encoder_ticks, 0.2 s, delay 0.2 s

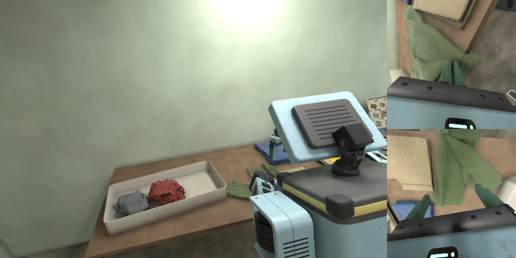R joints 113 20 -76 74 88 -105 37, 568 -115 279, 0 0 -100, -29 96 0, 107. L joints 94 -18 -115 90 32 -93 -141, 394 -151 40, 72 0 -69, -69 -15 -71, 5. Torso joints 455. Base. Camera -302 510 906, 91 -13 -40, -18 -98 -9
3332,2275,1180,2890,3049,858,2469,107,3120,1842,738,3076,2417,987,444,5,455,0,0,2048

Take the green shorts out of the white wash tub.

3332,2276,1180,2891,3049,858,2469,107,3061,1862,786,3068,2352,958,384,0,455,0,0,2048
